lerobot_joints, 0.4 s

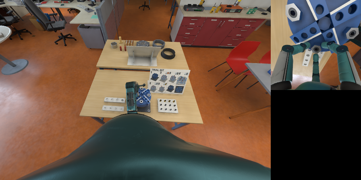R joints 1 15 91 -14 -68 -158, 526 -34 198, 0 0 -100, -93 38 0, 39, tips 0 -28 152, 24 14 152, -24 14 153. Torso joints 841. Camera 98 -6 961, 52 -5 -85, -9 -100 0
{"j1.pos": 1.1, "j2.pos": 14.5, "j3.pos": 90.6, "j4.pos": -14.5, "j5.pos": -67.8, "j6.pos": -158.2, "grip.pos": 26, "thumb_x.pos": 0.0, "thumb_y.pos": -27.8, "thumb_z.pos": 152.0, "index_x.pos": 23.7, "index_y.pos": 13.7, "index_z.pos": 152.4, "middle_x.pos": -24.1, "middle_y.pos": 13.9, "middle_z.pos": 152.6, "t1.pos": 841.2}

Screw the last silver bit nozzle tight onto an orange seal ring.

{"j1.pos": 1.1, "j2.pos": 14.5, "j3.pos": 90.7, "j4.pos": -14.5, "j5.pos": -67.8, "j6.pos": -158.1, "grip.pos": 16, "thumb_x.pos": 0.0, "thumb_y.pos": -20.8, "thumb_z.pos": 153.0, "index_x.pos": 17.3, "index_y.pos": 9.3, "index_z.pos": 152.5, "middle_x.pos": -15.9, "middle_y.pos": 9.1, "middle_z.pos": 152.7, "t1.pos": 841.2}
